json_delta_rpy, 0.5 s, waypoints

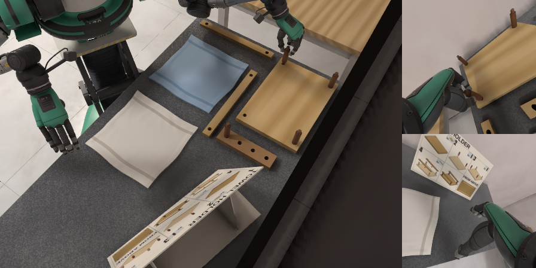R 456 -198 213, 0 0 -100, 100 0 0, 96, tips 15 -12 123, 21 106 124, 4 106 125, -13 107 122, -28 104 102. L 402 585 92, 3 2 -100, -88 -47 -4, 7, tips 15 -31 124, 15 -63 126, 6 -44 69, -10 -41 62, -21 -40 56. Base. Camera 1093 -113 1077, -46 23 -86, 46 89 0

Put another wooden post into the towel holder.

{"right": {"position": {"x": 0.1, "y": -0.1, "z": 0.0}}, "left": {"position": {"x": 0.3, "y": 0.0, "z": -7.1}, "grip": 0.00, "thumb": {"thumb_x": 0.9, "thumb_y": -10.9, "thumb_z": -3.3}, "index": {"index_x": 1.8, "index_y": 10.5, "index_z": -3.2}, "middle": {"middle_x": 0.0, "middle_y": 0.0, "middle_z": -3.1}, "ring": {"ring_x": 0.1, "ring_y": -0.8, "ring_z": -4.0}, "little": {"little_x": 0.5, "little_y": 0.0, "little_z": -2.2}}, "base": {"forward": -0.1, "left": -0.1, "turn_left": 0.0}}
